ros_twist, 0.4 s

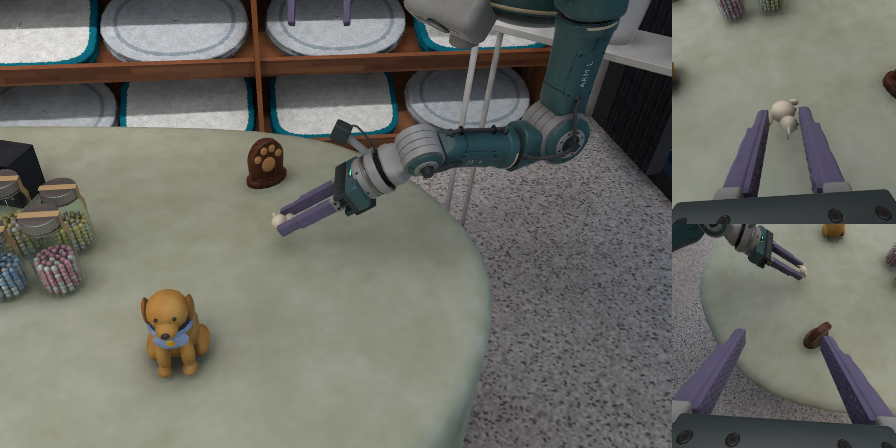R 336 -52 1067, 9 66 -74, 98 -19 -4, 80. L 413 214 857, 80 -14 -58, -17 -98 0, 31. Camera 448 926 1430, -12 -77 -63, -99 13 2

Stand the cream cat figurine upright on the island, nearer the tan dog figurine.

right_twist: {linear: {x: 0.000, y: 0.000, z: 0.000}, angular: {x: 0.00, y: 0.00, z: 0.00}}
right_gripper: {position: 0.080}
left_twist: {linear: {x: -0.022, y: 0.067, z: 0.004}, angular: {x: 0.19, y: 0.54, z: -0.39}}
left_gripper: {position: 0.016}
